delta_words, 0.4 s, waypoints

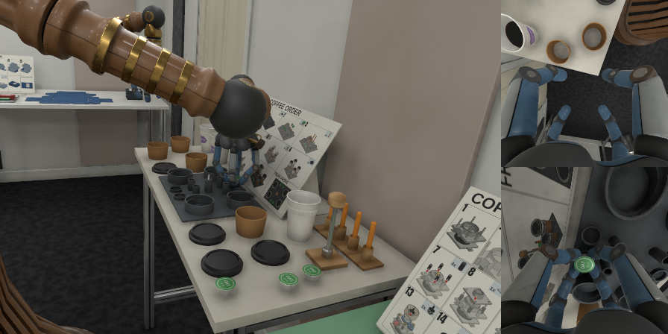R -15 418 1084, 0 100 0, -99 0 11, 25, tips 0 -23 178, 22 -1 178, 0 21 178, -22 -1 178. L -356 237 1431, 0 100 0, -11 0 -99, 96, tips 0 58 179, 58 0 179, 0 -57 179, -57 0 179. Base. Camera 453, 3 33 94, 100 -9 0

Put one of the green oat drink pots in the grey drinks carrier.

R down 2 open 7t500496499i503500499m500504499r496500500 L right 0 open 1t500500499i500500500m500500500r500500500 B500500500
